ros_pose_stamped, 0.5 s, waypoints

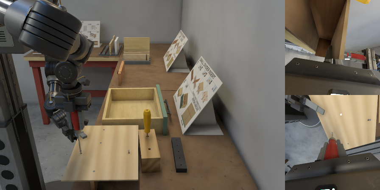R 316 -278 1015, 0 0 -100, 100 -9 0, 27. L 303 -172 887, 68 -73 0, 0 0 100, 5. Base. Camera 560 -994 1469, -2 91 -42, 100 2 0
right_pose: {position: {x: 0.3164, y: -0.2780, z: 1.0150}, orientation: {x: 0.739, y: 0.674, z: 0.001, w: 0.002}}
right_gripper: {position: 0.0268}
left_pose: {position: {x: 0.3030, y: -0.1717, z: 0.8874}, orientation: {x: 0.658, y: 0.258, z: 0.258, w: 0.659}}
left_gripper: {position: 0.0048}
base: {forward: 0.0000, left: 0.0000, turn_left: 0.000}

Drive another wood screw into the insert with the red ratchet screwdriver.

right_pose: {position: {x: 0.3187, y: -0.2776, z: 1.0108}, orientation: {x: 0.206, y: 0.979, z: 0.001, w: 0.001}}
right_gripper: {position: 0.0000}
left_pose: {position: {x: 0.3034, y: -0.1720, z: 0.8863}, orientation: {x: 0.659, y: 0.258, z: 0.258, w: 0.658}}
left_gripper: {position: 0.0000}
base: {forward: -0.0002, left: 0.0000, turn_left: 0.000}
